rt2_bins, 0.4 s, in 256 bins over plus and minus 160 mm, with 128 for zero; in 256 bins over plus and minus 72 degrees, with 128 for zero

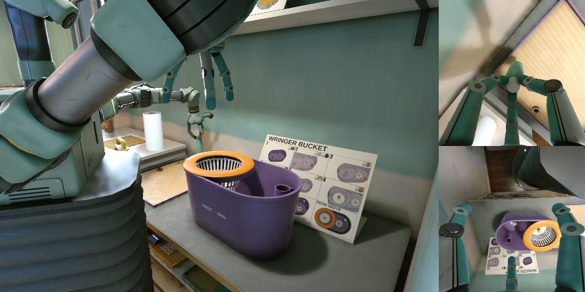R 361 -127 1280, 0 0 -100, 0 100 0, 142, tips 0 -82 147, 71 41 147, -71 41 147. L 482 707 976, 14 13 -98, 28 -96 -9, 18, tips 0 20 146, 13 -7 146, -13 -7 146. Base. Camera 269 -629 1332, 23 93 -29, 97 -25 -1

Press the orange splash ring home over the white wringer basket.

0 128 128 128 128 128 128 0 128 128 128 128 128 128 128 128 128 141 66 169 128 128 128 250 128 128 128 128 129 128 128 128 128 128 128 128
